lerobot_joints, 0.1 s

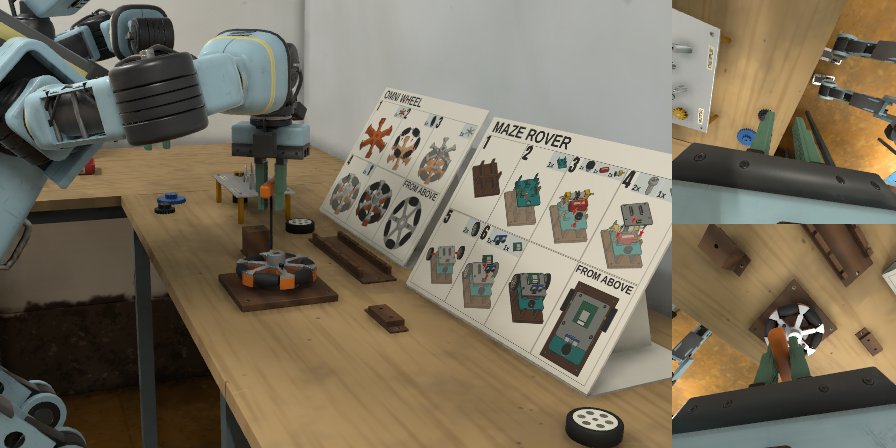R joints -11 104 53 124 104 -92 -3, 398 -376 136, 0 0 -100, 74 -67 0, 15. L joints 140 29 -88 123 -71 90 3, 374 79 162, 0 0 -100, -100 3 0, 26. Torso joints 331. Base. Camera -154 -1483 430, 50 83 -26, 86 -51 2
{"right_j1.pos": -10.9, "right_j2.pos": 103.5, "right_j3.pos": 53.5, "right_j4.pos": 124.0, "right_j5.pos": 103.6, "right_j6.pos": -92.3, "right_j7.pos": -3.1, "right_grip.pos": 14, "left_j1.pos": 140.2, "left_j2.pos": 29.2, "left_j3.pos": -88.0, "left_j4.pos": 123.0, "left_j5.pos": -71.2, "left_j6.pos": 90.3, "left_j7.pos": 2.6, "left_grip.pos": 24, "t1.pos": 330.6, "forward.pos": 0.0, "left.pos": 0.0, "turn_left.pos": 0.0}

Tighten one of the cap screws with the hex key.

{"right_j1.pos": -13.6, "right_j2.pos": 103.3, "right_j3.pos": 55.7, "right_j4.pos": 123.8, "right_j5.pos": 103.0, "right_j6.pos": -92.5, "right_j7.pos": -33.1, "right_grip.pos": 0, "left_j1.pos": 139.8, "left_j2.pos": 29.2, "left_j3.pos": -88.3, "left_j4.pos": 123.1, "left_j5.pos": -71.5, "left_j6.pos": 90.1, "left_j7.pos": 2.6, "left_grip.pos": 24, "t1.pos": 333.2, "forward.pos": 0.0, "left.pos": -0.2, "turn_left.pos": 0.0}
